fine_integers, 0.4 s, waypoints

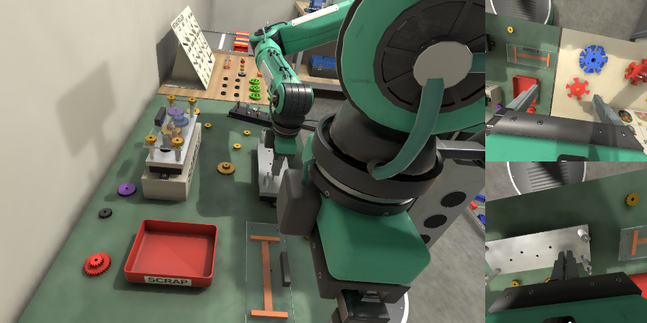R 391 74 77, 1 0 -100, -1 100 0, 5. L 435 522 320, 0 0 -100, 0 100 0, 110. Base. Camera 519 657 552, -5 -79 -62, -99 -2 10
39090,7380,7727,-163,31332,1,475,43536,52189,32000,-1,-31391,29,11000,0,0,0

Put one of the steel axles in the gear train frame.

39077,7262,7154,-171,31380,-17,46,43489,52178,32000,0,-31405,16,11000,0,-4,2
